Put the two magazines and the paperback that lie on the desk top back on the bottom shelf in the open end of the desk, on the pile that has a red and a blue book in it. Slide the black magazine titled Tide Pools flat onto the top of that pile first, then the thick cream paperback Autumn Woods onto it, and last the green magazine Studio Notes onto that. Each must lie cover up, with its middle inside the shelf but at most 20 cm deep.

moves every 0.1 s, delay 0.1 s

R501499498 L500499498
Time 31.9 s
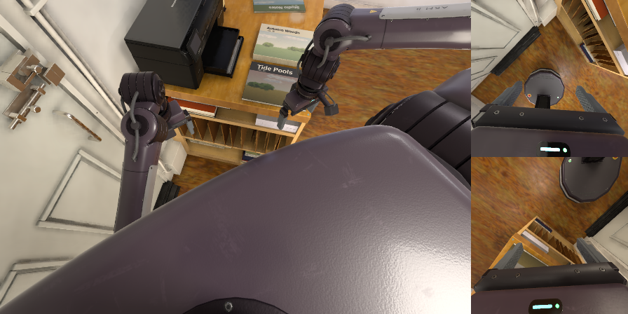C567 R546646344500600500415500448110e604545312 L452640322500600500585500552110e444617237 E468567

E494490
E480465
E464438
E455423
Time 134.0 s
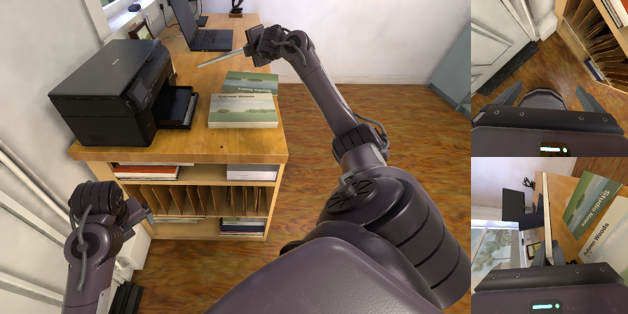C546 R513575450477536590530591472012e572585328 L428640311488598512572501569110e440622221 E456546

R511521462506497508500e514539463
R513520457506496508500e515536457
R513517453506495508500e513532453
R511515451505493507500e510528451
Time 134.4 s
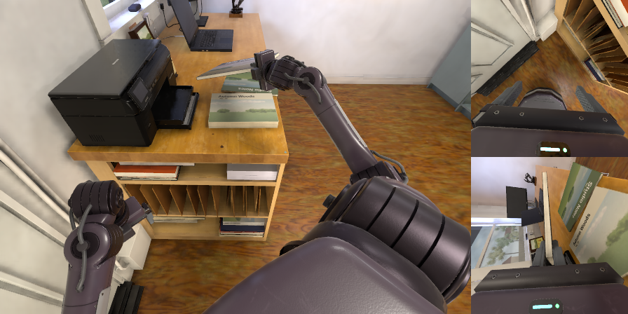C546 R517585433468529590522595477012e579601309 L428639311488598512572501569110e440622221 E456546

R510513450505492506500e507524450
R508512449505492505500e506520449
R508512448506492505500e503516447
R508512448505491505500e501512445
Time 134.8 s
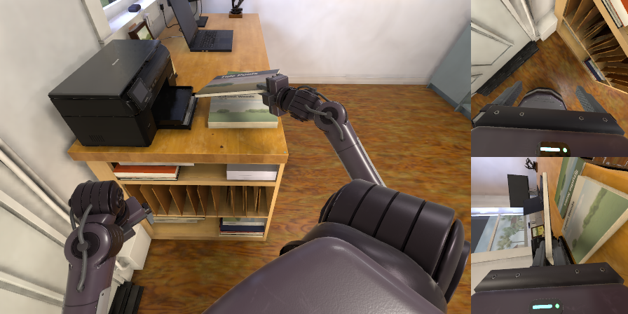C546 R520593411455524586519597483012e583609286 L428639312488598512572501569110e440622222 E456546

R508512448505491506500e497508446
R507513447505491506500e495504445
R507513447505492506500e493500444
R508512447504492506500e491496446
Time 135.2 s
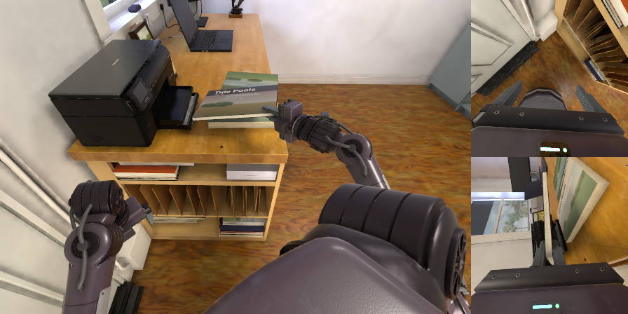C546 R524600385439517578514598490012e582611261 L428640312488598512572501569110e440622222 E456546

R508512447504491506500e486497449
R507513447504491506500e483495451
R507514447504492506500e484489453
R507513447504492506500e487484457
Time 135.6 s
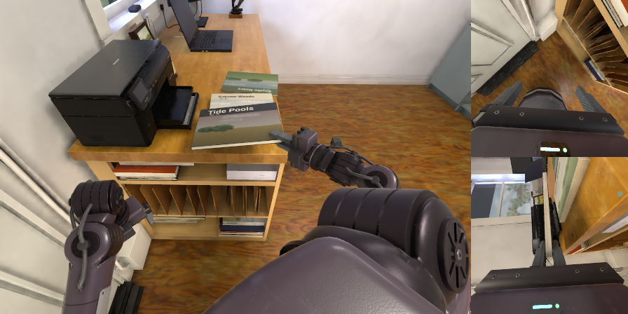C546 R526606366429512570511599494012e578606239 L428639312488598512572501569110e440622223 E456546

R508513446504491506500e485485462
R508514447504491507500e481489469
R508515448504492507500e484488473
R507519454503493506500e486493481
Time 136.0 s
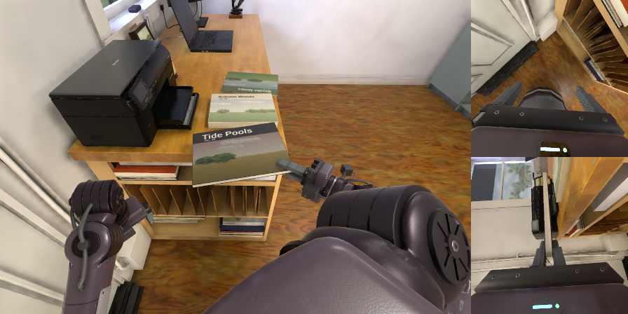C546 R529613343419505558506600500012e573599225 L428640312488598512572501569110e440622223 E456546

R505528465502495506500e491499492
R503537478502497505500e498503501
R501546490
R500550496501500504500
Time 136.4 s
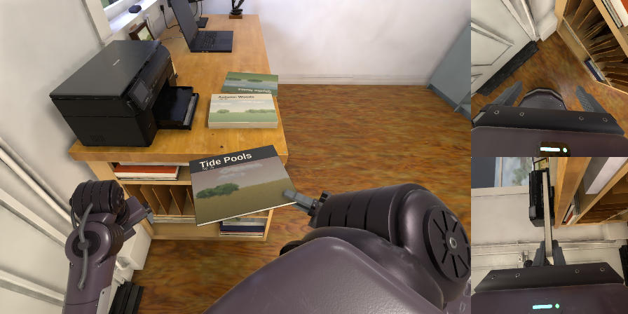C546 R531627330415502552504600502012e572599225 L428640313488598512572501569110e440622223 E456546

R500551498
R500551498
R500551498
R500542498
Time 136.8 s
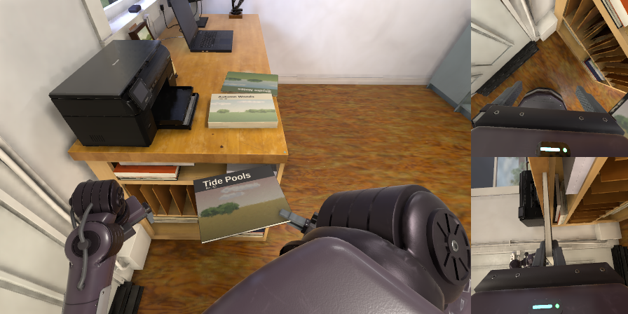C546 R531654330415501553502600502012e577604235 L428639312488598512572501569110e440622223 E456546

R499521499
R499502499
hold
hold
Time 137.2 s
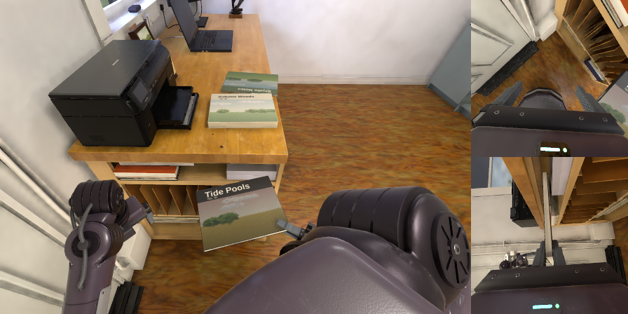C546 R531660330415502553503600501012e578605238 L428640312488598512572501569110e440622223 E456546

hold
hold
R500497500
R499498500
hold
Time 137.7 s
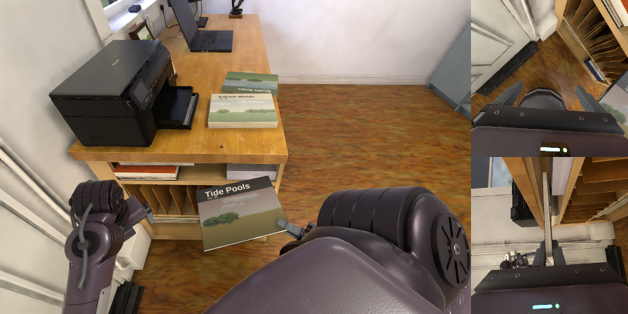C546 R531660330415502553503600501012e578605239 L428640312488598512572501569110e440622223 E456546

hold
R500496499
hold
R500498499e497503502 L500500499
R500501499e497506502 L500503499
R499504499e498510501 L500507499e500507501
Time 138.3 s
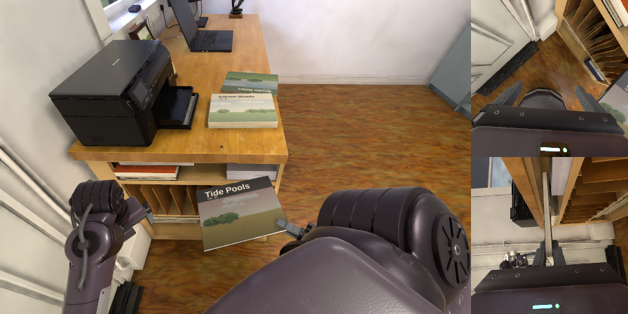C546 R531661330415502553503600501012e577605239 L428640312488598512572501569110e440621223 E456546

R499507499501500504500e499512501 L500510498e500511500
R500510499e499515501 L500513498e500514500
R500513499501500504500e500518501 L500516499e500516501
R500516499e500521502 L500519499e500519501
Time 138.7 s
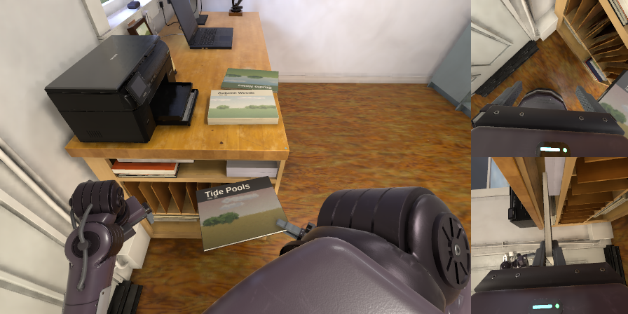C546 R531660330415502553502600500012e577606238 L428640312488598512572501569110e440622223 E456546

R499519499502499504500e500522503 L500521499e500521500
R500522499e501524504 L500524499e500522499
R500525499501500504500e500524505 L500527499e500522498
R499521499e500523502 L500524498e500521499
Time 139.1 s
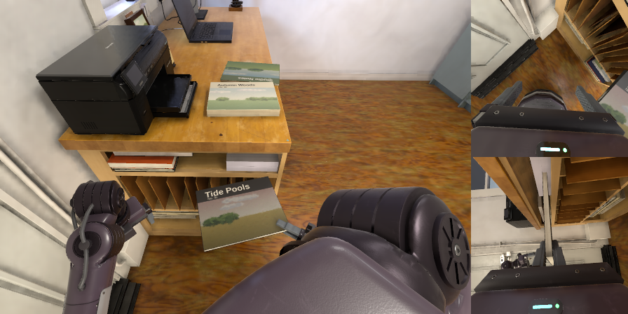C546 R532662330415501553501600500012e577606239 L428641312488598512572501569110e440622222 E456546

R499518499e500522501 L500521498e500521500
R500519499e500522502 L500521499e501521501
R500519500e500523502 L500521499e501521501
R499517500e499523501 L500520499e500521501
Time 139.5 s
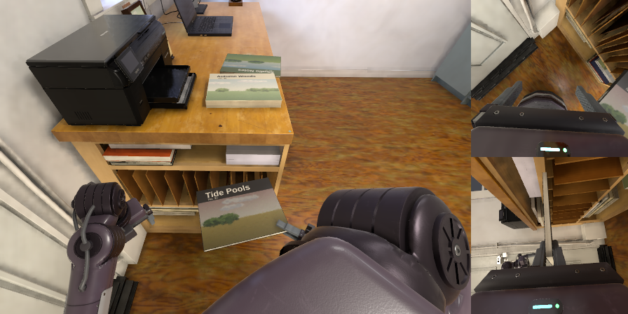C546 R531662330415501553501600499012e577606240 L428641312488598512572501569110e440622222 E456546

R499518499e499523501 L500520499e500521501
R499518499e500522502 L500520499e500521501
R500519499e500522502 L500521499e500521500
R500519499e500522502 L500522499e500521500
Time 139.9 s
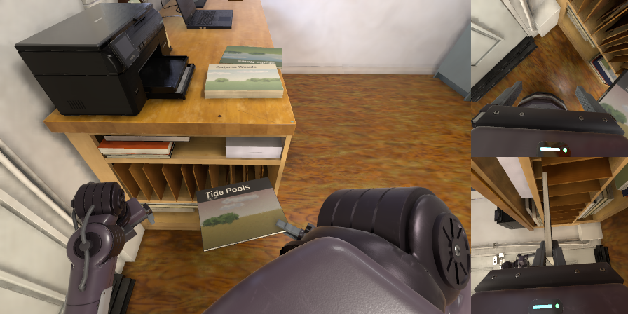C546 R531662330415501553501600500012e577606239 L428641312488598512572501569110e440622222 E456546

R500518500e500522501 L500520499e500521501
R499518500e500522501 L500520499e500521501
R499519499e499523502 L500521499e500521500
R499518499e499522501 L500521499e500521500
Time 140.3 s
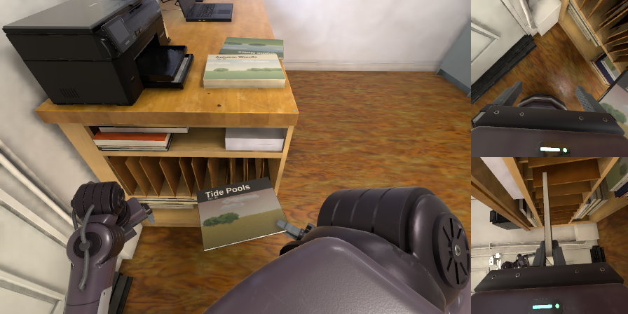C546 R531662330415501553501600499012e577605240 L428641312488598512572501569110e440621222 E456546

R500518500e500522501 L500521499e500521500
R500519499e500523502 L500522499e500521500
R500518499e499522501 L500520499e500521500
R500518500e500522501 L500520499e500521500
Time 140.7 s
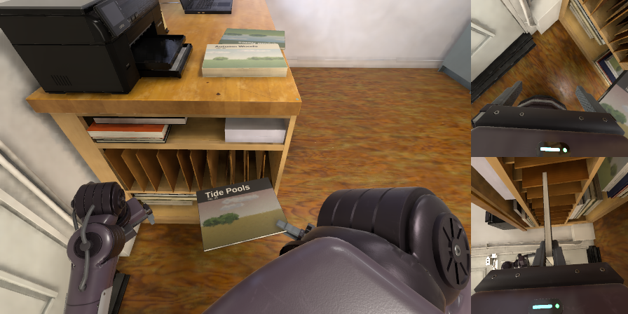C546 R531662330415501553501600499012e577606239 L428641312488598512572501569110e440622222 E456546

R499519500e500523501 L500521499e500521500
R499519499e500523502 L500522499e500521500
R499518499e499522501 L500521499e500521500
R500517499e500522501 L500520499e500521501
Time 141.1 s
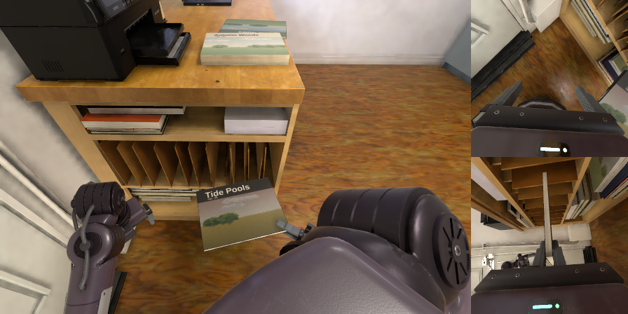C546 R531662330415501553501600499012e577606239 L428641312488598512572501569110e440622222 E456546

R500519500e500523502 L500521499e500521500
R500520500e500523503 L500522499e501521500
R499518500e500522501 L500521499e501521500
R499518499e500522501 L500521500e500521500
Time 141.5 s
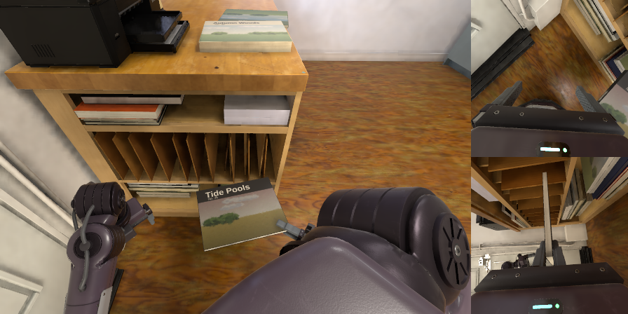C546 R531662330415501553501600500012e577606240 L428641312488598512572501569110e440622222 E456546

R500518499e499522501 L500521500e500521501
R500518500e499522502 L500520499e500521500
R499519500e500522502 L500520499e500521500
R499519499e500522502 L500521499e500521500
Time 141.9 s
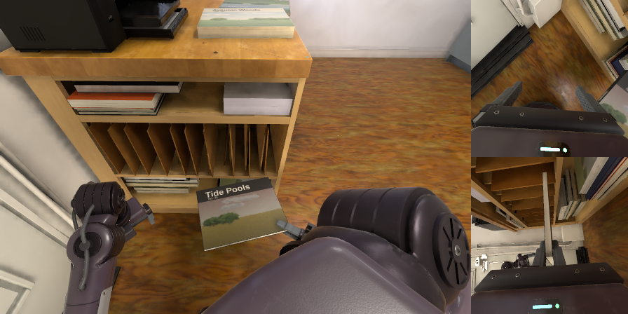C546 R531662330415501553501600500012e577606240 L428641312488598512572501569110e440622223 E456546

R500517499e500522501 L500520499e500521500
R500515500e499522499 L500518499e500521501
R499512500e498520498 L500514500e499519503
R499508500e499515499 L500510500e499514502
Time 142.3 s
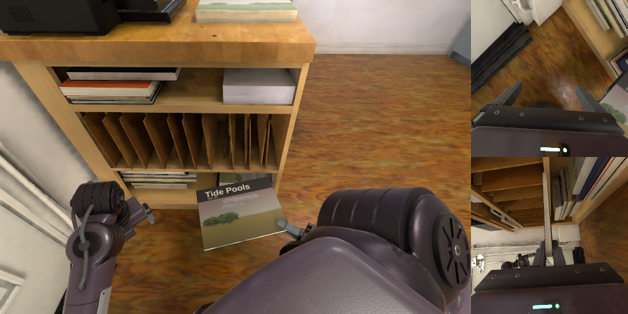C546 R531661330415501553501600499012e577606239 L428640312488598512572501569110e440622223 E456546

R500504499e500509502 L500507499e500508500
R500502499e500505503 L500505499e501504499
Re499503504
hold
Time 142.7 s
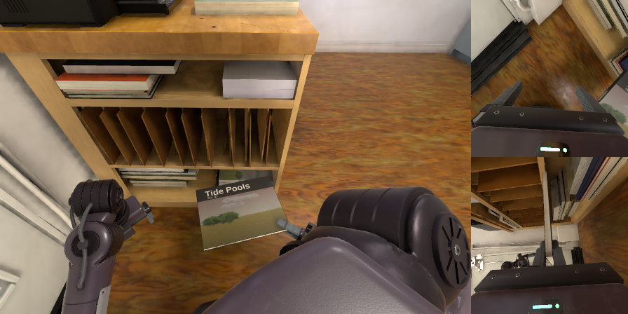C546 R531660330415501553501600500012e577606239 L428639312488598512572501569110e440622223 E456546

R500497500
hold
hold
R496514505502503504500
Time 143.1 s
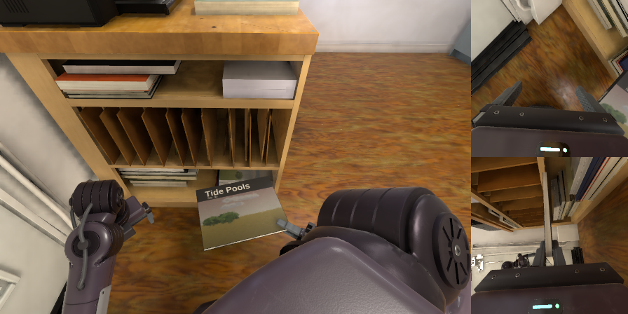C546 R531660330415501553501600500012e577606239 L428640312488598512572501569110e440622223 E456546

R493531512502505504500
R493531520501506503500
R494521527502507502500
R495512534502507503500
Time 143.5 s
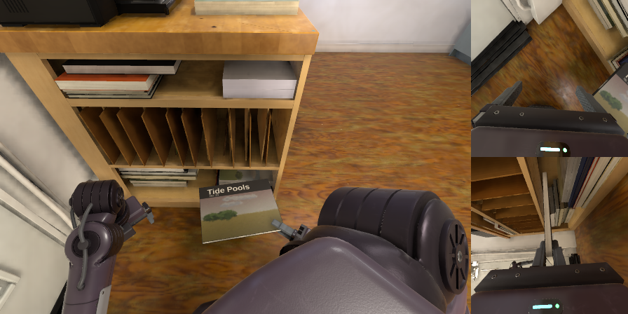C546 R529674339421501561501600500012e573613247 L428640312488598512572501569110e440622223 E456546

R496506540502507503500
R497501543502506503500
R498501542502505503500
R499502540503504503500
